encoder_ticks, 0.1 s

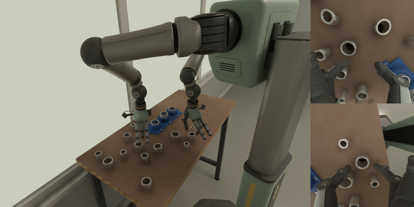R joints 72 -5 -117 106 -70 -23 22, 256 55 65, -2 0 -100, -100 0 2, 54, tips 0 -37 145, 23 103 129, 0 35 147, -23 103 129. L joints 84 51 -121 111 -58 -16 -68, 410 280 81, -1 2 -100, 83 -56 -2, 60, tips 0 40 145, 23 -102 129, 0 -38 147, -23 -97 134. Torso joints 932. Base. Camera -272 716 645, 71 -55 -44, -63 -77 -5
2873,1989,714,3259,1255,1787,2294,54,0,-37,145,23,103,129,0,35,147,-23,103,129,3002,2626,670,3310,1386,1866,1279,60,0,40,145,23,-102,129,0,-38,147,-23,-97,134,932,0,0,2048

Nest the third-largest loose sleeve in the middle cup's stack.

2873,1991,714,3260,1256,1787,2293,54,0,-36,145,23,103,128,0,35,147,-23,103,128,3008,2686,640,3326,1409,1854,1119,60,0,39,145,23,-103,129,0,-38,147,-23,-100,131,932,0,0,2048
